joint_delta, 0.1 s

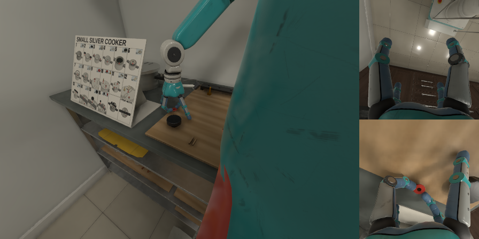R joints 68 81 -107 109 80 -46 -30, 353 -430 19, 0 0 -100, 26 97 0, 19, tips 0 -17 111, 87 0 116, 0 15 111, -80 0 120. L joints 62 81 -70 139 -98 79 -48, 301 297 158, 0 0 -100, -50 -87 0, 126, tips 0 73 123, 73 0 123, 0 -73 123, -73 0 123. Torso joints 512. Base. Head -60 38. Camera 119 -75 298, 39 -68 -62, -87 -50 0

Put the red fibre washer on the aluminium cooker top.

R509511504510506490496485t500504498i500500500m500494497r500500500 B500500500 E501500
